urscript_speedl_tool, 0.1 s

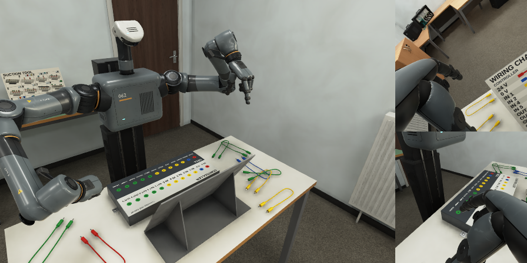R -379 570 618, -46 82 35, 60 0 80, 71, tips 17 -13 122, 29 105 124, 6 44 75, -13 40 67. L 169 308 897, 0 100 0, -63 0 77, 71, tips 17 13 122, 29 -105 124, 6 -44 75, -13 -40 67. Base. Camera 763, 1 46 89, 100 -2 0

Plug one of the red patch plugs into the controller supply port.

speedl(in_tool([-0.066, 0.002, 0.054, 0.00, 0.00, 0.00]), a=5) # right
rq_move(79) # right
set_thumb([0.000, 0.046, 0.009]) # right
set_index([-0.001, -0.050, 0.010]) # right
set_middle([0.000, 0.000, 0.000]) # right
set_ring([0.000, 0.000, 0.000]) # right
speedl(in_tool([0.000, 0.000, 0.000, 0.00, 0.00, 0.00]), a=5) # left
rq_move(67) # left
set_thumb([0.000, 0.000, 0.000]) # left
set_index([0.000, 0.000, 0.000]) # left
set_middle([0.000, 0.000, 0.000]) # left
set_ring([0.000, 0.000, 0.000]) # left
set_base([0.000, 0.000, 0.00])
